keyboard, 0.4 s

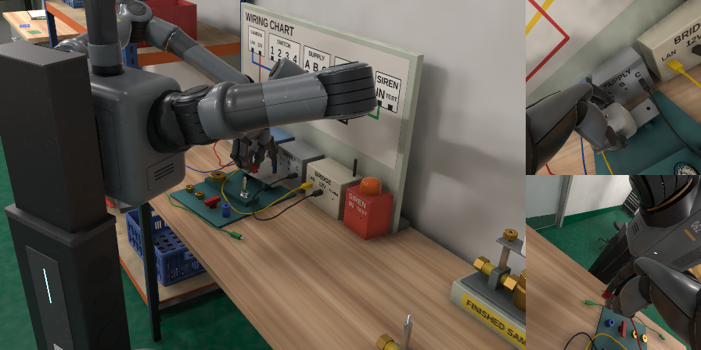R -17 551 1151, 0 100 0, -83 0 -56, 7, tips 16 35 123, 25 59 124, 6 58 124, -14 43 56. L 3 674 1416, 0 100 0, -76 0 -65, 54, tips 17 -12 124, 27 -82 125, 6 -81 125, -13 -40 66. Base. Camera 747, 1 45 89, 100 -2 0

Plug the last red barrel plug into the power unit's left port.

R> x7 L> r1 s3 e1 x17 thumb 1 -8 -1 index -1 6 0 middle 0 5 -1 ring 0 0 -4
